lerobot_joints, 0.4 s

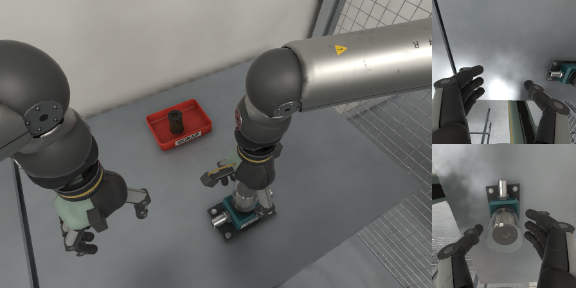R joints 103 -15 -105 80 -74 15 162, 440 160 109, 0 0 -100, 92 40 0, 75, tips 0 -47 145, 23 46 146, 0 46 147, -23 46 147. L joints 150 75 -146 128 -84 12 -114, 379 404 165, 0 0 -100, 34 -94 0, 73, tips 0 46 145, 23 -44 146, 0 -45 146, -23 -44 147. Torso joints 754. Base. Camera 188 258 625, 59 -8 -80, -12 -99 1
{"right_j1.pos": 102.8, "right_j2.pos": -14.6, "right_j3.pos": -104.7, "right_j4.pos": 80.4, "right_j5.pos": -74.2, "right_j6.pos": 15.1, "right_j7.pos": 162.2, "right_grip.pos": 60, "right_thumb_x.pos": 0.0, "right_thumb_y.pos": -47.1, "right_thumb_z.pos": 144.5, "right_index_x.pos": 23.0, "right_index_y.pos": 45.8, "right_index_z.pos": 146.3, "right_middle_x.pos": 0.0, "right_middle_y.pos": 45.8, "right_middle_z.pos": 146.6, "right_ring_x.pos": -23.0, "right_ring_y.pos": 45.5, "right_ring_z.pos": 146.5, "left_j1.pos": 149.9, "left_j2.pos": 75.2, "left_j3.pos": -146.2, "left_j4.pos": 127.9, "left_j5.pos": -84.4, "left_j6.pos": 11.7, "left_j7.pos": -113.6, "left_grip.pos": 58, "left_thumb_x.pos": 0.0, "left_thumb_y.pos": 46.0, "left_thumb_z.pos": 144.8, "left_index_x.pos": 23.0, "left_index_y.pos": -44.0, "left_index_z.pos": 146.1, "left_middle_x.pos": 0.0, "left_middle_y.pos": -44.7, "left_middle_z.pos": 146.3, "left_ring_x.pos": -23.0, "left_ring_y.pos": -44.1, "left_ring_z.pos": 146.8, "t1.pos": 753.6, "forward.pos": 0.0, "left.pos": 0.0, "turn_left.pos": 0.0}

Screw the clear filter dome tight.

{"right_j1.pos": 105.5, "right_j2.pos": -15.3, "right_j3.pos": -107.6, "right_j4.pos": 81.1, "right_j5.pos": -70.7, "right_j6.pos": 18.1, "right_j7.pos": 136.4, "right_grip.pos": 59, "right_thumb_x.pos": 0.0, "right_thumb_y.pos": -46.7, "right_thumb_z.pos": 144.5, "right_index_x.pos": 23.0, "right_index_y.pos": 46.4, "right_index_z.pos": 146.3, "right_middle_x.pos": 0.0, "right_middle_y.pos": 45.3, "right_middle_z.pos": 146.5, "right_ring_x.pos": -23.0, "right_ring_y.pos": 46.0, "right_ring_z.pos": 146.6, "left_j1.pos": 149.9, "left_j2.pos": 75.2, "left_j3.pos": -146.2, "left_j4.pos": 127.9, "left_j5.pos": -84.4, "left_j6.pos": 11.7, "left_j7.pos": -113.6, "left_grip.pos": 57, "left_thumb_x.pos": 0.0, "left_thumb_y.pos": 45.6, "left_thumb_z.pos": 144.8, "left_index_x.pos": 23.0, "left_index_y.pos": -44.3, "left_index_z.pos": 146.1, "left_middle_x.pos": 0.0, "left_middle_y.pos": -44.3, "left_middle_z.pos": 146.3, "left_ring_x.pos": -23.0, "left_ring_y.pos": -44.0, "left_ring_z.pos": 146.9, "t1.pos": 753.6, "forward.pos": 0.1, "left.pos": 0.1, "turn_left.pos": 0.0}
